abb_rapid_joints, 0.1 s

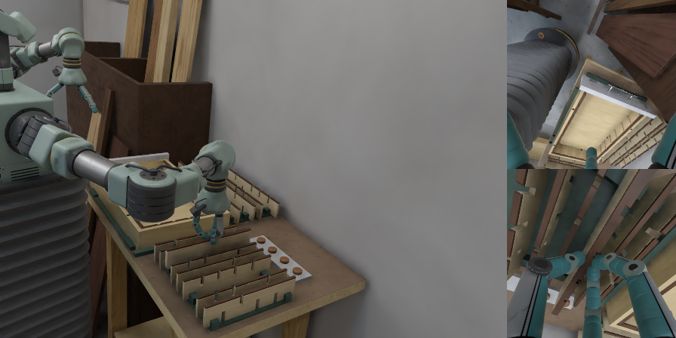R joints 62 85 -62 112 -128 110 93, 362 -483 87, 0 0 -100, 22 98 0, 5, tips 0 -17 146, 7 5 143, -3 5 145. L joints 102 60 -70 125 -123 143 58, 354 285 265, 0 0 -100, 72 69 0, 142, tips 0 109 127, 95 -55 129, -95 -55 129. Torso joints 381. Base. Camera -367 -1246 715, 70 61 -37, 68 -72 11
T_ROB_R: MoveAbsJ [61.7,85.3,-62.3,112.0,-127.7,109.9,93.4], vmax, fine, tool0;
T_ROB_R: g_MoveTo 4.8;
T_ROB_R: Set_thumb [0.0,-17.0,145.8];
T_ROB_R: Set_index [6.8,5.0,143.5];
T_ROB_R: Set_middle [-3.2,4.9,144.9];
T_ROB_L: MoveAbsJ [102.4,60.0,-70.1,125.4,-122.8,143.4,57.9], vmax, fine, tool0;
T_ROB_L: g_MoveTo 142.1;
T_ROB_L: Set_thumb [0.0,109.2,127.0];
T_ROB_L: Set_index [94.9,-54.9,129.0];
T_ROB_L: Set_middle [-94.9,-54.8,129.0];
Set_torso [381.1];
Set_base [0.0,0.0,0.0];

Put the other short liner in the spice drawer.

T_ROB_R: MoveAbsJ [63.8,85.2,-61.1,111.8,-128.6,114.2,91.0], vmax, fine, tool0;
T_ROB_R: g_MoveTo 20.8;
T_ROB_R: Set_thumb [0.0,8.3,130.8];
T_ROB_R: Set_index [-18.1,-10.4,122.7];
T_ROB_R: Set_middle [22.5,-13.2,119.7];
T_ROB_L: Set_thumb [0.0,109.3,126.9];
T_ROB_L: Set_index [95.7,-55.5,128.0];
T_ROB_L: Set_middle [-95.7,-55.4,128.0];
Set_base [0.0,-0.1,0.0];
